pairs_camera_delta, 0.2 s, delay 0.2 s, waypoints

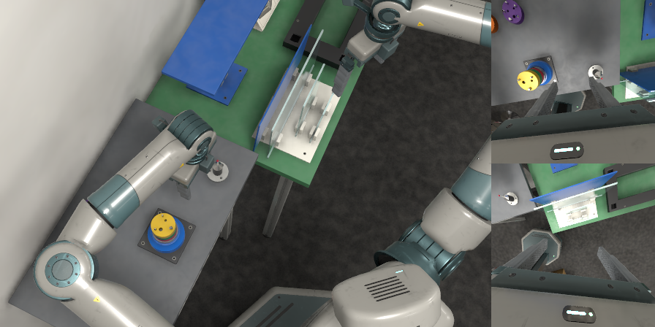R 259 -206 1250, -5 37 93, 75 -59 28, 128. L -120 37 1303, -5 37 93, 46 -81 35, 80. Base. Camera 1373, 5 -37 -93

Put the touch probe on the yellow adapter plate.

R: position x=+0 y=+1 z=-1 rotation rx=+0.1 ry=-0.1 rz=+0.0 | L: position x=+48 y=-48 z=+58 rotation rx=+1.2 ry=-3.1 rz=-8.1 | base forward=+0 left=+1 turn_left=+0.0
